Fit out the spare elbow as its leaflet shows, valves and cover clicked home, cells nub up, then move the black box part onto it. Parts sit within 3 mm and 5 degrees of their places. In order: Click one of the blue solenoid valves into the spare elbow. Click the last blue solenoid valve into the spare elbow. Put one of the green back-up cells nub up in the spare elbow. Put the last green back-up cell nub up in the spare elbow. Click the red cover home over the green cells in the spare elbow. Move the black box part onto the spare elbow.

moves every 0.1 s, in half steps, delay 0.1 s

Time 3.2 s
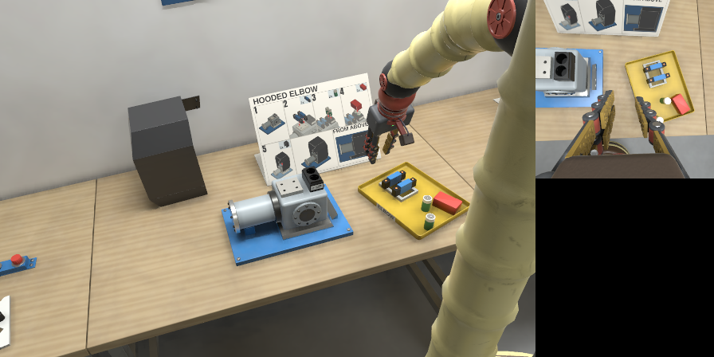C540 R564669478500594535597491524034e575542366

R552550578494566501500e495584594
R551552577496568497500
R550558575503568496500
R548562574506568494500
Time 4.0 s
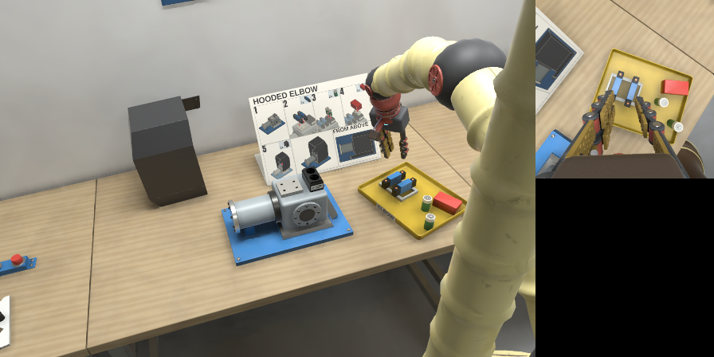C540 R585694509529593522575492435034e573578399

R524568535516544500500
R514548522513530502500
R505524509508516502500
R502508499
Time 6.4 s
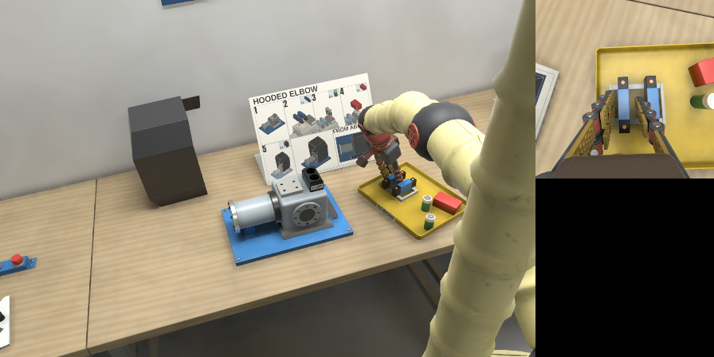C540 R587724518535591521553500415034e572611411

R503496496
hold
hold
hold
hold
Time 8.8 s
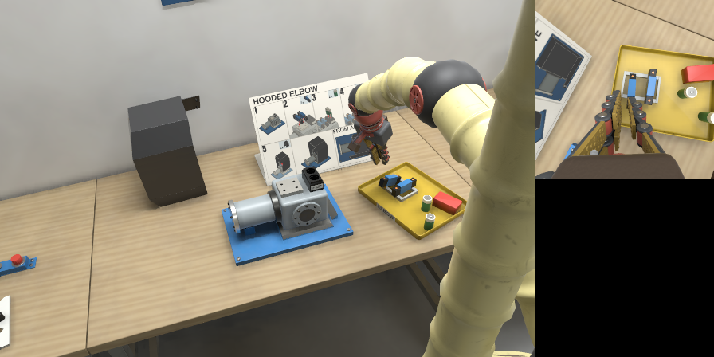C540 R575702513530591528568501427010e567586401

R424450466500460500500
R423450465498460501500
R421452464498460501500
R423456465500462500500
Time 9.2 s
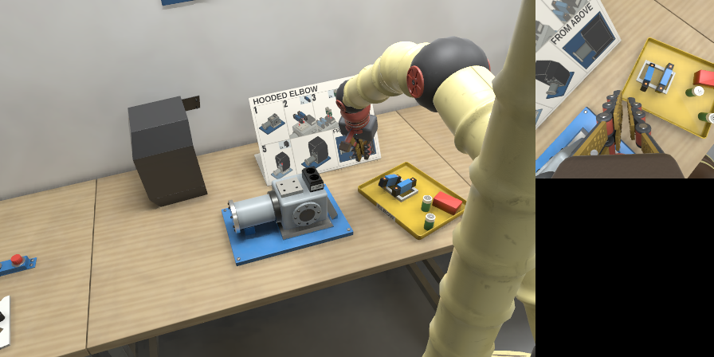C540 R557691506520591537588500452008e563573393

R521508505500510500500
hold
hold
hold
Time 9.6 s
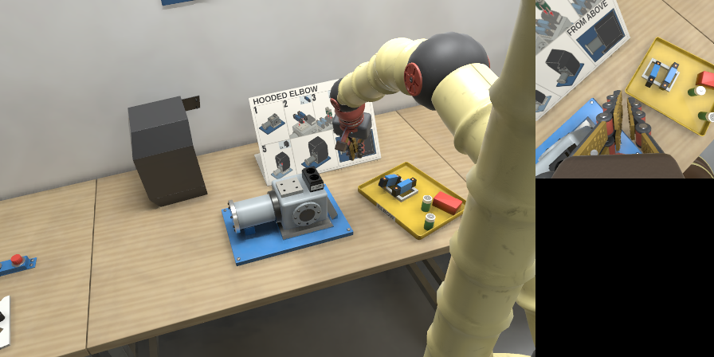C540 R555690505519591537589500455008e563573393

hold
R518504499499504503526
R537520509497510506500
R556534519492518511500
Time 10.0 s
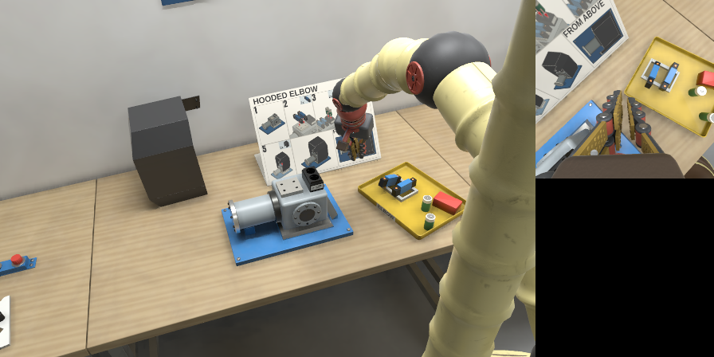C540 R556690505518591537589501454008e563572393

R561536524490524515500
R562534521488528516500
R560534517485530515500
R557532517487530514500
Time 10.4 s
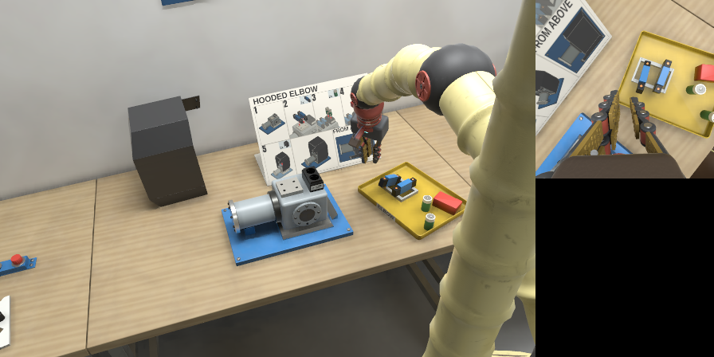C540 R566697509515594529582504443017e570581400

R557536517486530512500
R557538517486530512500
R557538517487528509500
R549534514492518507500
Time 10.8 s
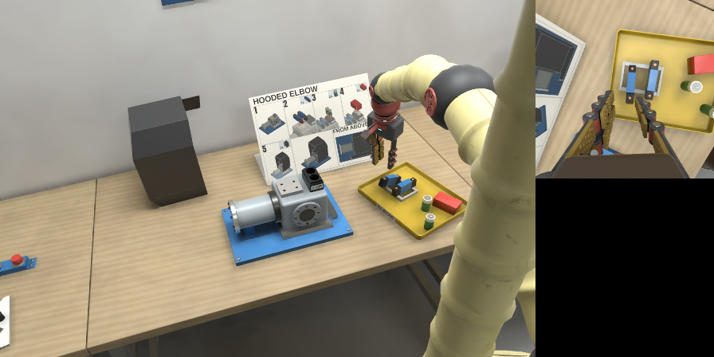C540 R577704513511598516567504426034e577595408

R534528508496510502500
R520514503
hold
hold
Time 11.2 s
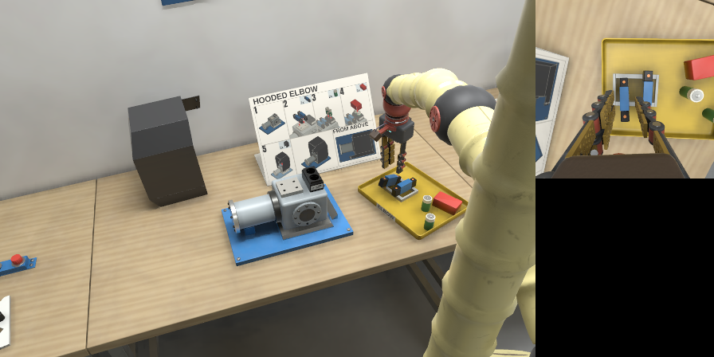C540 R586712517509599509558502418034e581605412

hold
hold
R501516497496498502500
R498532496492498502500
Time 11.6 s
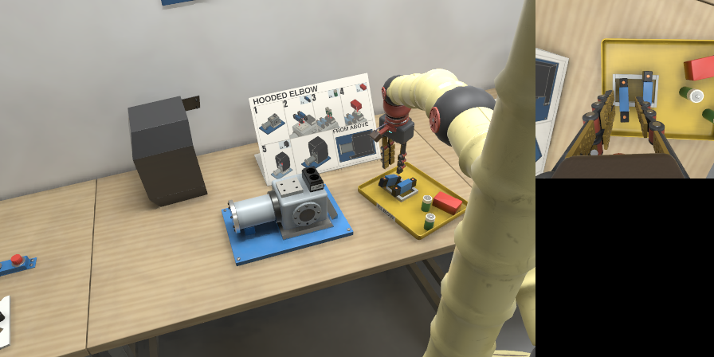C540 R586712517509599510558503418034e581605412

R497544495
R498540496
R499534494500500500500
R501526493
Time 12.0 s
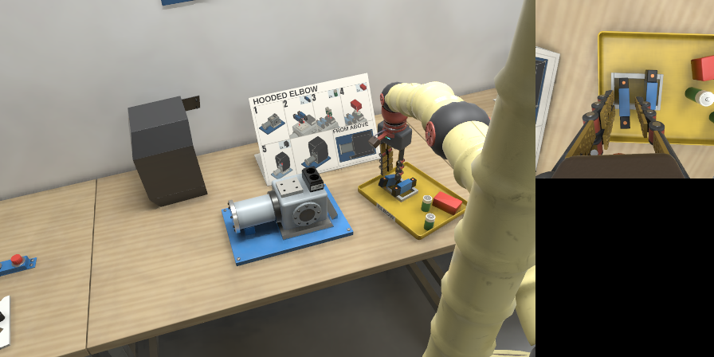C540 R585720517508600505558500419034e581615414

R502514495
hold
hold
R502496495500500500475
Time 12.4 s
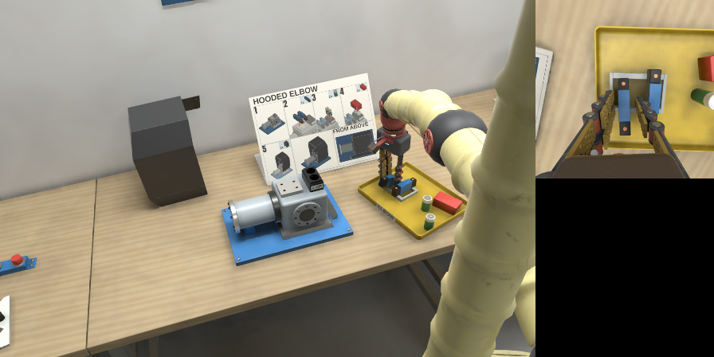C540 R585724517508600505558500419034e581618414

hold
hold
R502494495
hold
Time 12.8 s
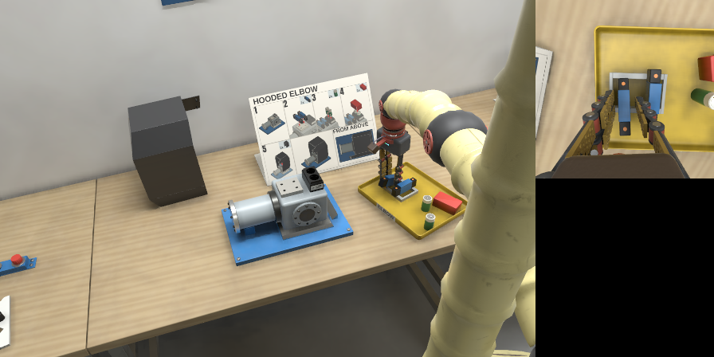C540 R585724517508600505558499419034e581619414

hold
hold
hold
hold
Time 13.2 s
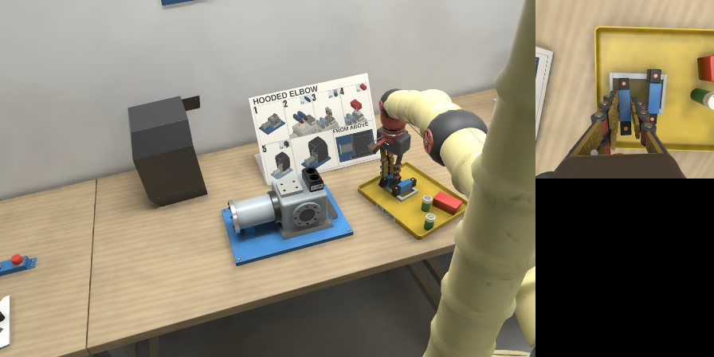C540 R585724517508600505558499419018e581618414

hold
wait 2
R502474495
R499450494
R486420492502496499500
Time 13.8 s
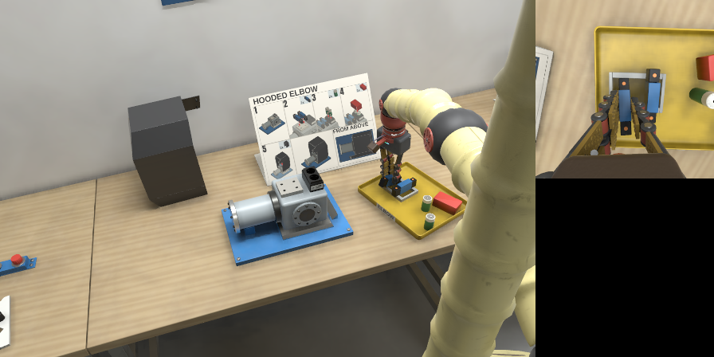C540 R585722517508600505558499419017e581618414

R470408482504488498500
R452408474504478495500
R440418469505470493500
R432432467507464492500
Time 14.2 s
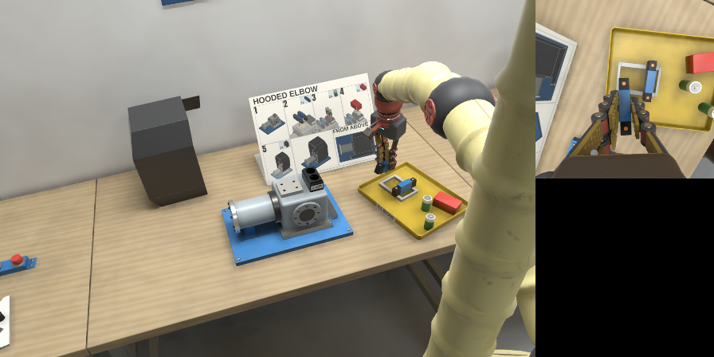C540 R580707515509599509565501424017e578600410

R429438471508462493500
R427444467508462493500
R426448465508462493500
R425452464509462495500
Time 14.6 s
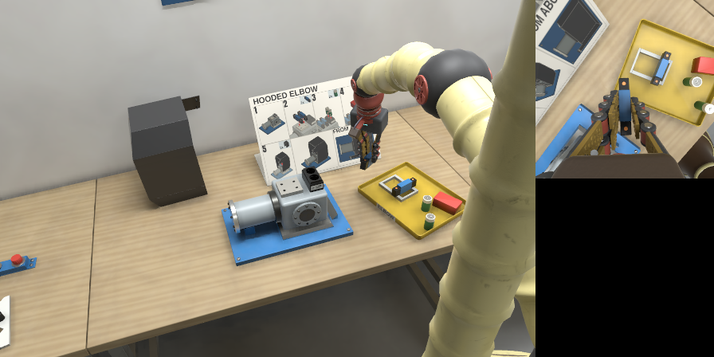C540 R565695509512598517582500443017e570583402

R423452465509464495500
R423454465510464497500
R422456466510462497500
R421458464511462499500
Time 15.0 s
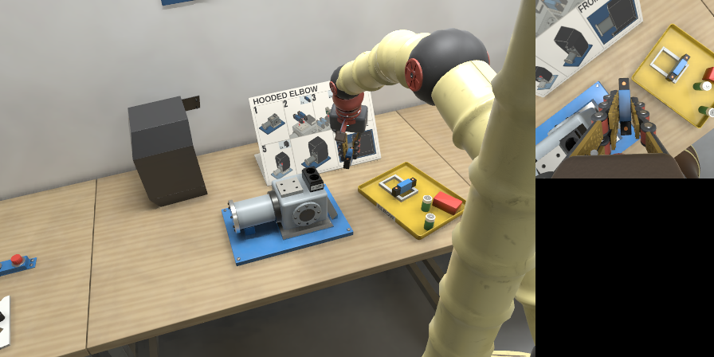C540 R547686501509596528595500469017e562571393

R421458464511462499500
R420460462511462499500
R418464463511462499500
R415472462510462501500
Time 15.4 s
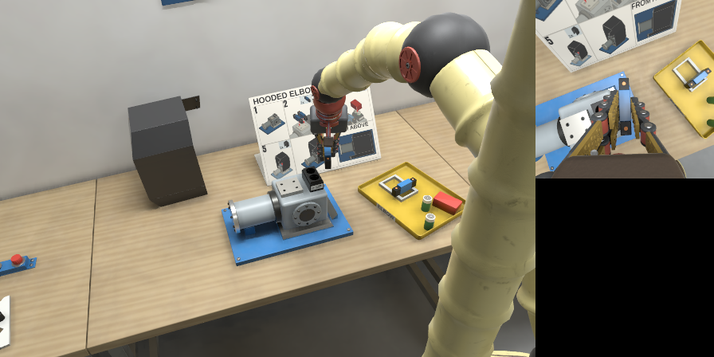C540 R530678495502593537600499496017e557562384

R415482462510464501500
R421502464508470502500
R429524466506476503500
R454540475504484503500
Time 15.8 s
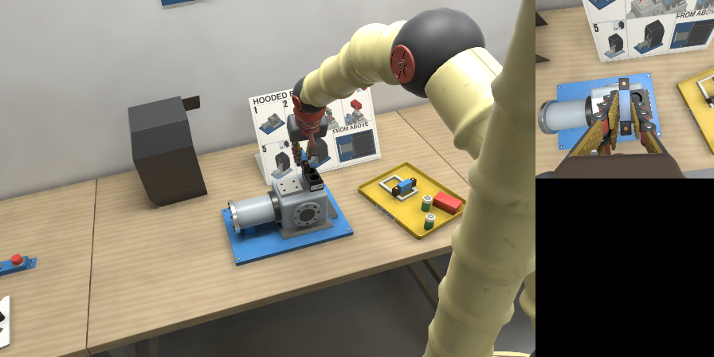C540 R513677488493591542598499519017e552558378

R479538487
R497524495
hold
hold
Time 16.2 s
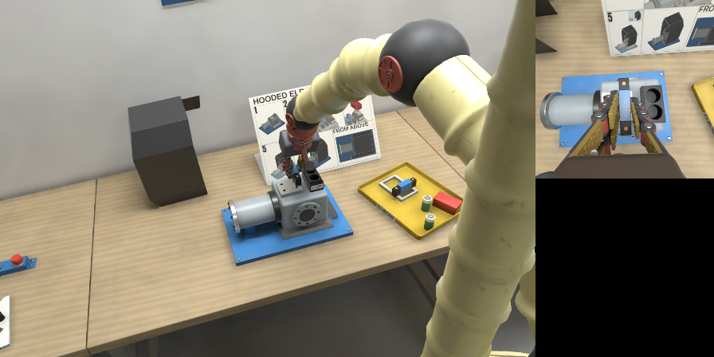C540 R508685486490590542597499524017e549562379

hold
hold
R501498497
R502504499500498500500
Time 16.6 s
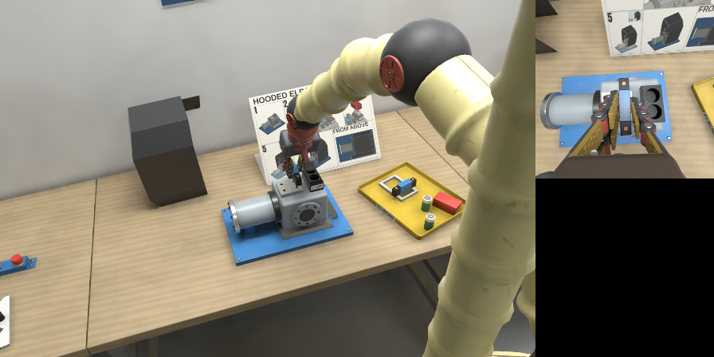C540 R508684486490590542597499524017e550561379

R502506499
R504508498502498499500
R503508496
R503508496499498498500
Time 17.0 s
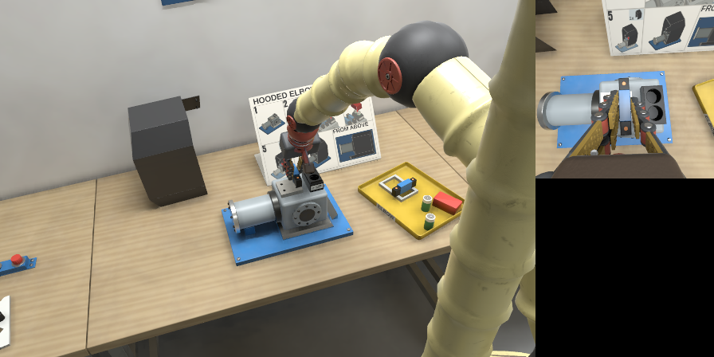C540 R508687486490590542597499526017e549562380

R501506497
R502506499
R503508496
R503506496
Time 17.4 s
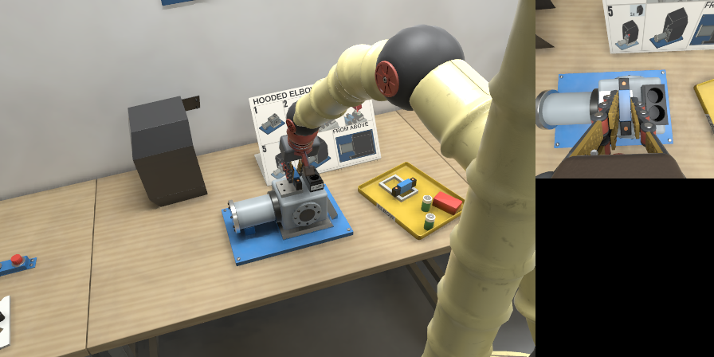C540 R508689486490590542596498526017e549564381

R503504496
R503506496
R503506496
R503508496
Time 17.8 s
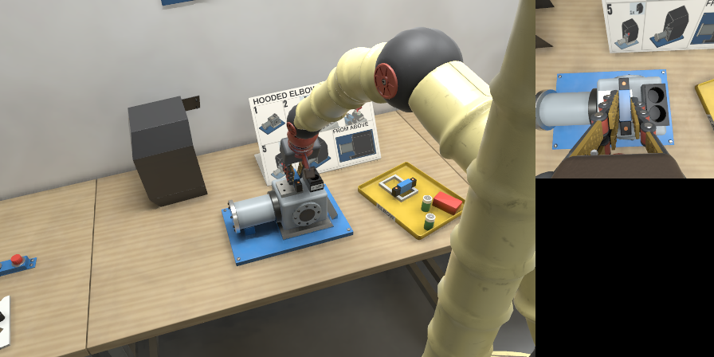C540 R508691486490590542597498526017e549565381

R503510496
R502508495500500500500
R502508495
R502512495
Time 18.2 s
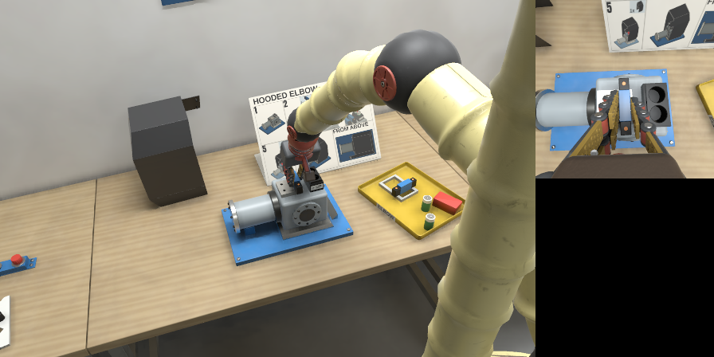C540 R508692486490590543596498526018e548566381

hold
hold
R502504495
R502496495
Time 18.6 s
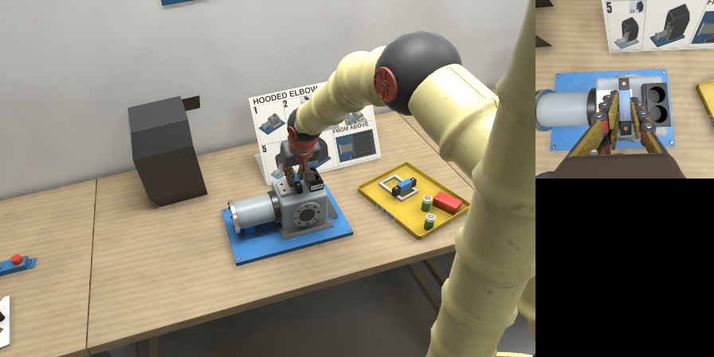C540 R508692486490590543596498526017e548566382

R502492495
hold
R502490495
hold
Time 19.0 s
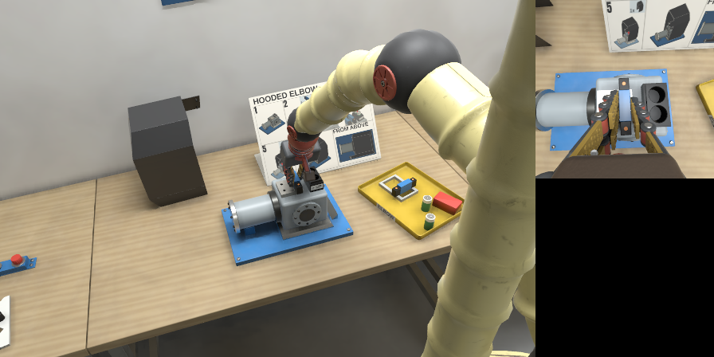C540 R508692486490590542596498526017e548566381

hold
R502494495500500500515
R502496495500500500507
hold
hold
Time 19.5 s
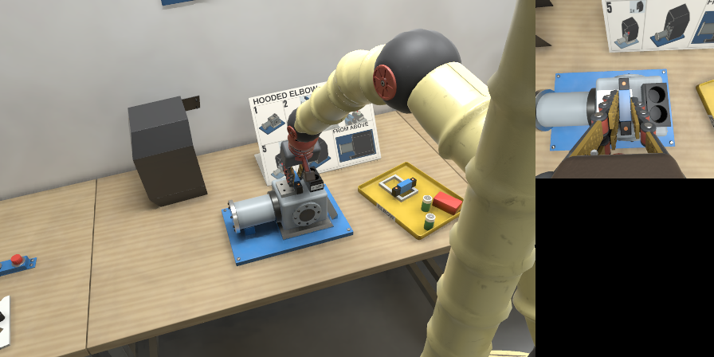C540 R508692486490590543596498526017e548566381

hold
hold
R502496499
hold
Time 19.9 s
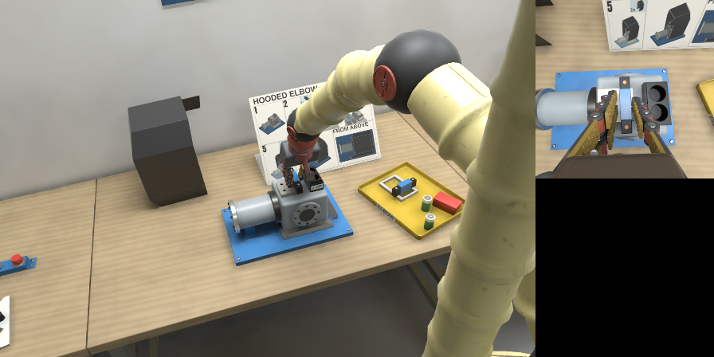C540 R508692486490590542596498526025e548566381

hold
hold
hold
R503472496
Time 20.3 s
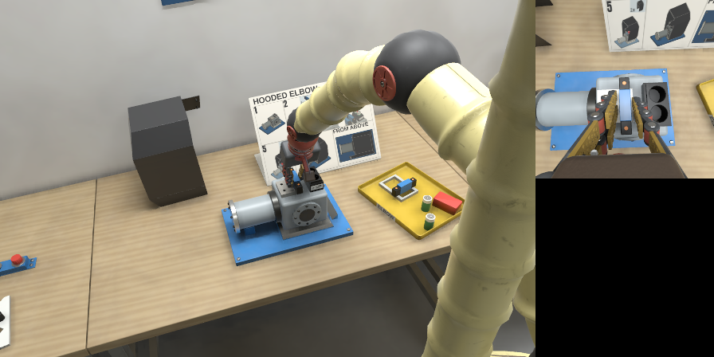C540 R508693486490590542596498526025e548566381

R506450499
R526432506498504501500
R549440510496510502510
R575460520494522501500
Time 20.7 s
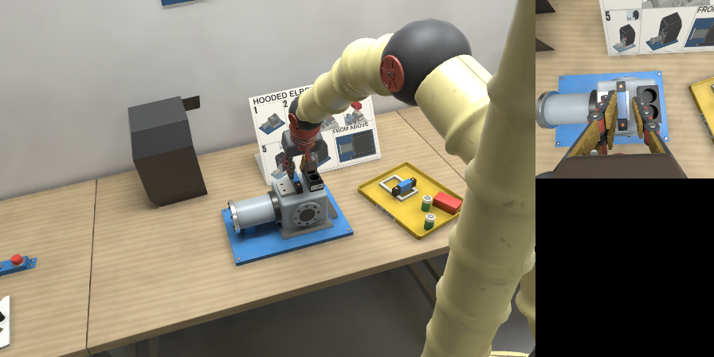C540 R511684487491590542597499525025e550562379

R590488523492532502500
R593510524491538500500
R588516522492540502500
R584520520494540501500
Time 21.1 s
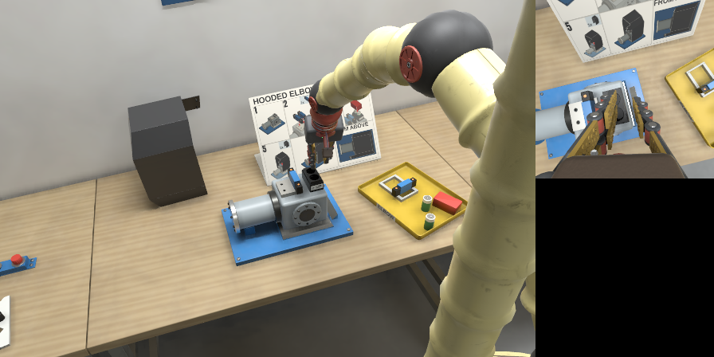C540 R528682492498592538600501503028e556560381

R586524519496540500500
R586526519496542500500
R584528520497542499500
R584528520499540498500
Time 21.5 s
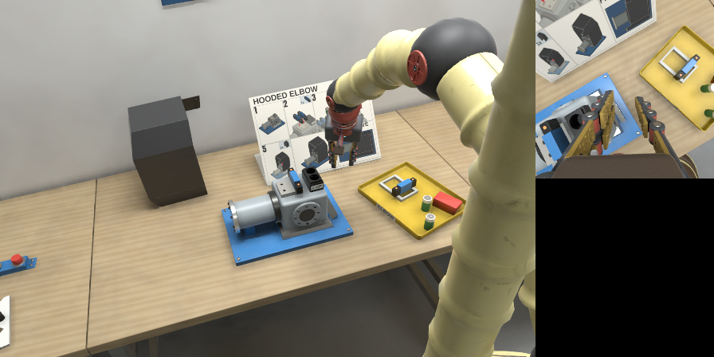C540 R545688496508594534597501474035e561565387

R583530518498540496500
R583528518499540498500
R583530518501540497500
R583530518503540496500
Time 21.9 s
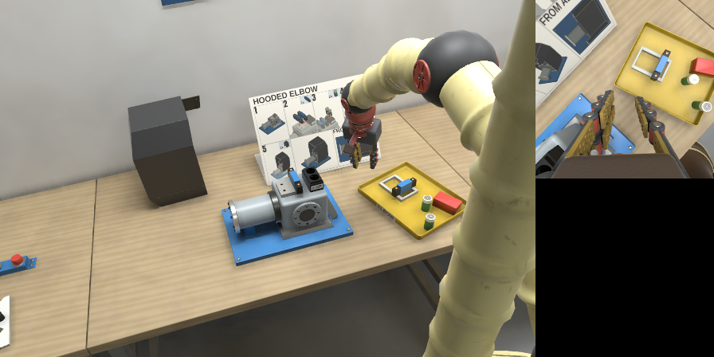C540 R562694500518594529585500448035e565572393

R583530518504542495500
R583530518504540495500
R583534518504540495500
R584542520507536496500
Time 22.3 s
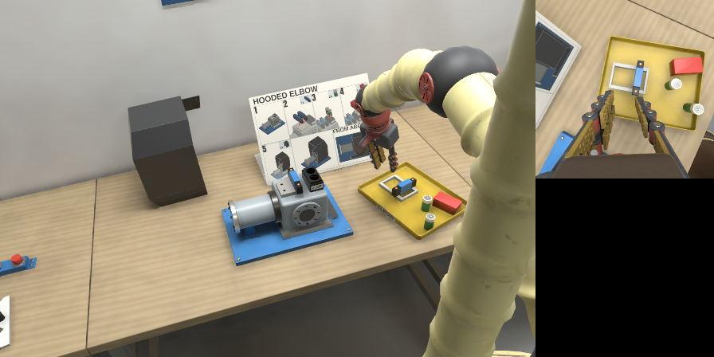C540 R576700504527593525570499428035e570580398

R581548519507530496500
R562546514505518497500
R536538508504508498500
R514522501502502499500
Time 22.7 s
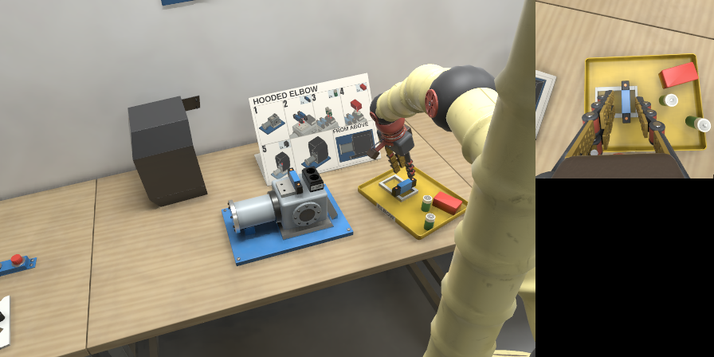C540 R592710508534592521553500415035e575591404

hold
R501494497
hold
hold
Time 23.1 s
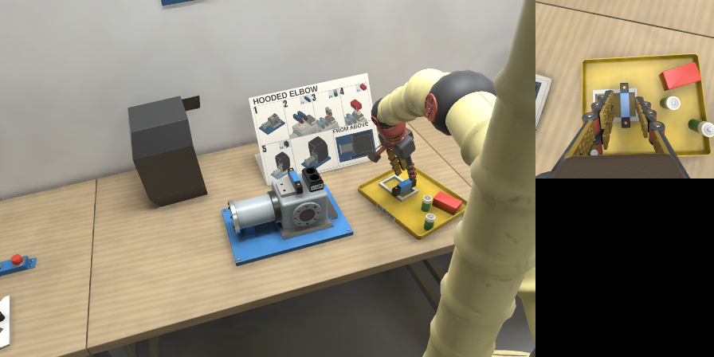C540 R593713508534592521552500415035e576594405

R501512497
R500530496
R499542494500498500500
R500538496
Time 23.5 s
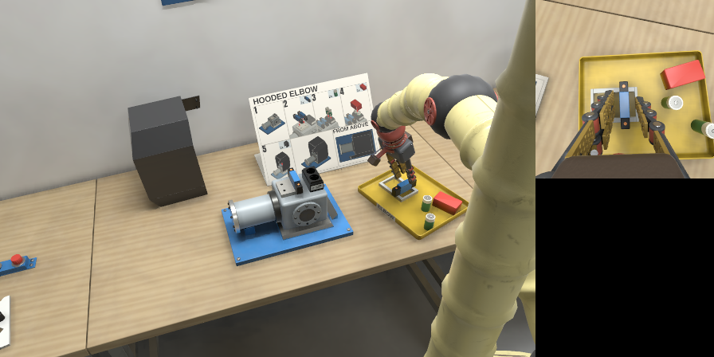C540 R593717508534592521552500415035e576596405

R503530496
R503524496500500500500
R503510496
R501500497
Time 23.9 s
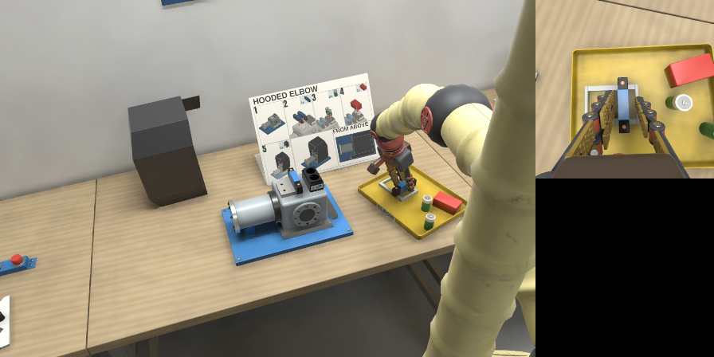C540 R593724508534592521553500415035e576601407

hold
R501496497500500500475
hold
hold
hold
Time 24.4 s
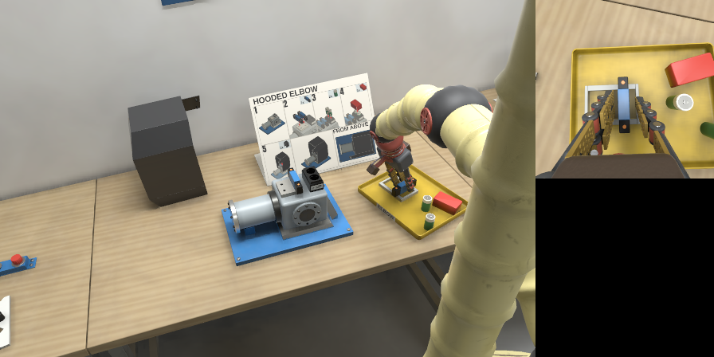C540 R593724508534592521553500415035e575602407

R503496496
hold
hold
hold
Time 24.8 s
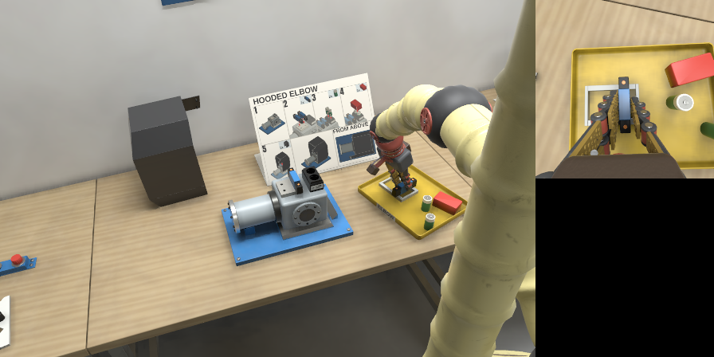C540 R593724508534592521553500415018e575602407

hold
hold
R501474497
R495450496
R477422492502496499500
